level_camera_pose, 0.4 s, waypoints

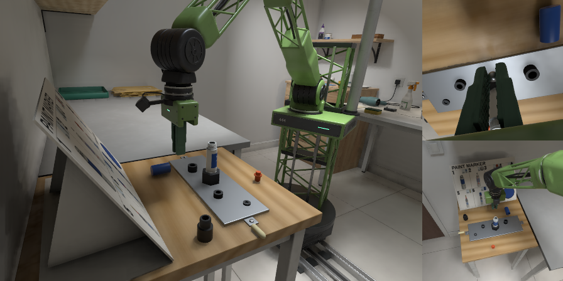R -71 243 567, 0 100 -1, -50 0 87, 10. Base. Camera 1139, 1 34 94, 100 -3 0
R482561392500600499450500587010 B500500500

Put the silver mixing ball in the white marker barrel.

R499547398500600500447500585000
